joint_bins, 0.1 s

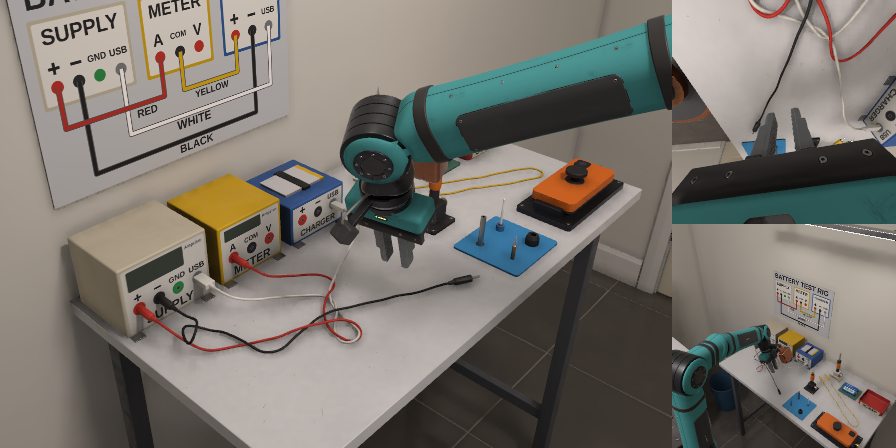R joints -4 -1 116 -21 69 107, 604 -39 71, -2 -33 -94, 100 -9 1, 21. Camera 320 771 658, 36 -77 -53, -90 -43 1

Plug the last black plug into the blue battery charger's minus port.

135 126 130 131 134 143 49
